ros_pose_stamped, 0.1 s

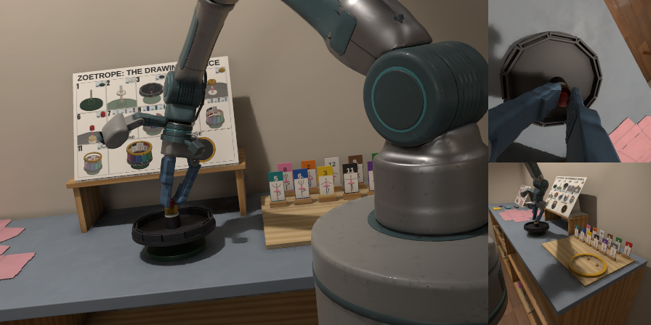R 478 445 861, -15 25 -96, -47 83 29, 15. Base. Camera -696 223 1213, 97 4 -23, 1 -99 -11
pose: {position: {x: 0.4776, y: 0.4455, z: 0.8605}, orientation: {x: 0.250, y: -0.957, z: -0.142, w: 0.040}}
gripper: {position: 0.0146}
base: {forward: 0.0000, left: 0.0000, turn_left: 0.000}

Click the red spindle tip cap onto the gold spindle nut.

pose: {position: {x: 0.4783, y: 0.4449, z: 0.8601}, orientation: {x: 0.250, y: -0.957, z: -0.142, w: 0.040}}
gripper: {position: 0.0296}
base: {forward: 0.0000, left: 0.0001, turn_left: 0.000}
